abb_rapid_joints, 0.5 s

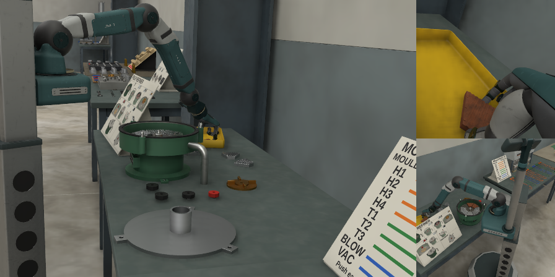R joints 1 70 79 -9 20, 732 15 22, 7 21 -98, 96 -29 1, 30, tips 16 15 124, 16 76 125, 6 45 63. Torso joints 705. Base. Camera -593 -1415 482, 66 71 -23, 74 -67 4
MoveAbsJ [0.9,70.3,79.2,-8.6,20.2], vmax, fine, tool0;
g_MoveTo 30.3;
Set_thumb [16.0,15.4,124.5];
Set_index [16.4,76.5,125.5];
Set_middle [6.4,44.8,62.8];
Set_torso [705.0];
Set_base [0.0,0.0,0.0];

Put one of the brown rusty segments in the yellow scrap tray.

MoveAbsJ [0.9,70.2,79.2,-8.7,20.2], vmax, fine, tool0;
g_MoveTo 43.5;
Set_thumb [15.0,6.4,124.5];
Set_index [15.5,85.8,125.6];
Set_middle [6.4,42.8,69.8];
Set_base [0.1,0.0,0.0];
